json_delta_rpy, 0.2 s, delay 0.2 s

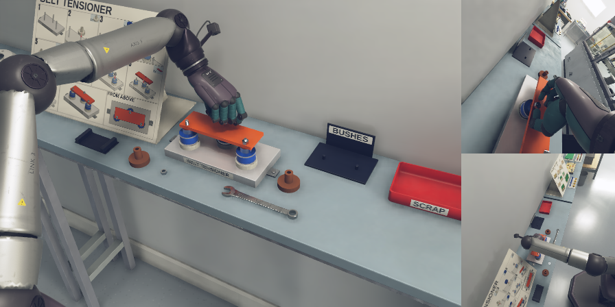R 661 4 961, 0 0 -100, -11 -99 0, 10, tips 17 29 106, 17 65 107, 6 43 73, -10 39 63, -22 39 56. Base. Camera -100 -523 1641, 64 43 -64, 52 -85 -6

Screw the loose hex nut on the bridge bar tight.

{"arm": {"position": {"x": 0.0, "y": -0.5, "z": 0.5}, "rotation": {"roll": 0.3, "pitch": 0.1, "yaw": 17.1}, "grip": 0.10, "ring": {"ring_x": 0.1, "ring_y": 0.9, "ring_z": 0.3}, "little": {"little_x": -0.4, "little_y": -0.2, "little_z": 1.5}}}
